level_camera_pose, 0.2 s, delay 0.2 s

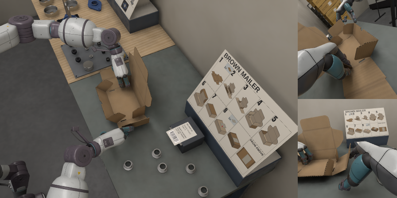R -140 1129 639, 11 75 65, 96 -24 12, 70, tips 21 -3 153, 21 120 154, 8 55 93. L -141 1177 952, 11 99 -4, -37 8 93, 0, tips 22 -47 152, 32 -63 154, 6 -67 154. Base. Camera 1201, 0 81 59, 100 0 0
R465782410511575565596476512070t500500500i500500500m500500500 L465794488511599496463508593000t500500500i500500500m500500500 B500500500

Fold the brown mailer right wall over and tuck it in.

R462781416527572564594466498068i501496501 L465800488511599495463509593000t504470487i497520490m501510495
